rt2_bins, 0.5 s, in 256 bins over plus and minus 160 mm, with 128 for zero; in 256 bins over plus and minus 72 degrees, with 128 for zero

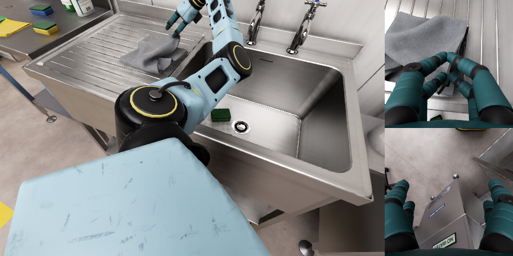R 418 -242 1033, 0 0 -100, 0 100 0, 112, tips 19 -66 131, 19 66 131, -19 66 131, -19 -66 131. L 249 765 990, -51 43 -74, 64 77 0, 0, tips 18 2 132, 19 -8 132, -19 -9 132, -19 6 133. Camera 78 70 1301, 20 56 -80, 94 -34 0

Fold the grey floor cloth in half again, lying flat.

0 128 128 128 128 128 128 0 128 128 128 128 128 128 128 128 128 128 128 128 140 130 111 121 135 130 254 128 128 128 128 128 128 128 128 128 128 128 128
